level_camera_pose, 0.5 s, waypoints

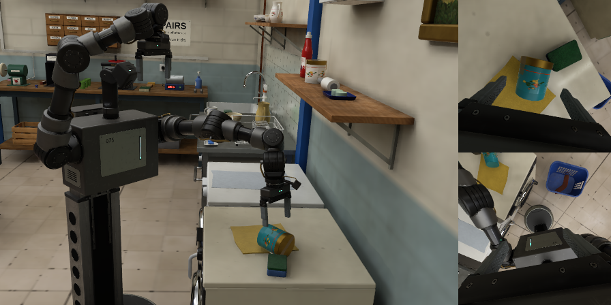R -254 195 1527, 0 100 0, -67 0 -74, 110. L 200 669 1415, 11 99 -11, -73 0 -68, 110. Camera 806, 1 29 96, 100 -4 0
R436549632500600500433500426110 L550667604511599489427500432110

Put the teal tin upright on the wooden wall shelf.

L553692601510599489428500431110
